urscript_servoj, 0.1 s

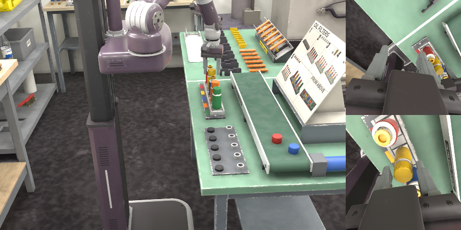R joints -54 56 27 64 0 34 -20, 337 192 978, 0 -1 -100, 96 -27 0, 49. L joints 40 25 18 115 0 22 0, 321 410 1111, 1 1 -100, 64 -77 0, 57. Torso joints 911. Base. Camera 112 -1519 1683, 2 88 -47, 100 -4 -4
servoj([-0.9425, 0.9730, 0.4703, 1.1188, -0.0037, 0.5860, -0.3484]) # right
rq_move(123) # right
servoj([0.6978, 0.4364, 0.3068, 1.9987, -0.0071, 0.3889, 0.0035]) # left
rq_move(101) # left
set_torso([0.911])
set_base([0.000, 0.000, 0.0000])

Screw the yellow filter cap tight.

servoj([-0.9412, 0.9750, 0.4694, 1.1180, 0.0004, 0.5861, -0.8591]) # right
